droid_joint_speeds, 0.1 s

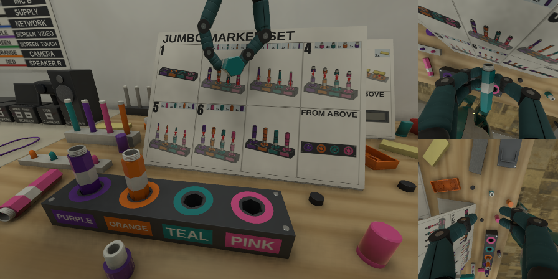R joints 129 51 -90 89 -66 87 23, 504 -74 242, 0 -1 -100, -76 -65 0, 39, tips 0 -29 145, 12 28 146, -12 28 146. L joints 139 74 -113 113 -64 80 7, 431 231 205, -7 9 -99, 66 -74 -11, 19, tips 0 17 145, 12 -19 146, -12 -19 146. Torso joints 435. Base. Head 40 25. Camera 175 59 205, 70 58 -42, 64 -77 0

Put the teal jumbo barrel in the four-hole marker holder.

[0.00, 0.01, 0.00, 0.01, 0.00, 0.00, 0.00, 0.69, 0.000, 0.000, 0.000, 0.000, 0.000, 0.000, 0.000, 0.000, 0.000, 0.00, 0.00, 0.00, 0.00, 0.00, 0.00, 0.00, 0.97, 0.000, 0.000, 0.000, 0.000, 0.000, 0.000, 0.000, 0.000, 0.000, 0.000, -0.014, -0.142, 0.33, 0.00, 0.00]
